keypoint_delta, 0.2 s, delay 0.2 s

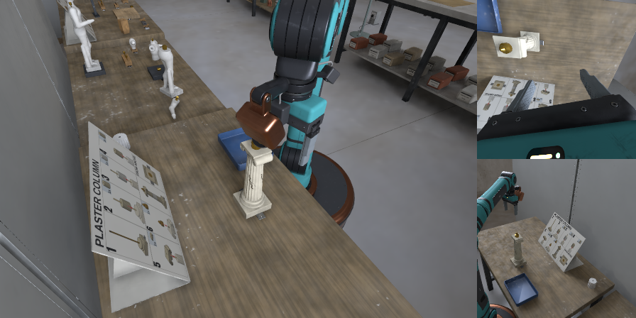R 96 352 417, 0 100 0, 71 0 -70, 88. Camera 717, 1 68 73, 100 -2 0

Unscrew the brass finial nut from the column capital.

R482519559525499491475499508
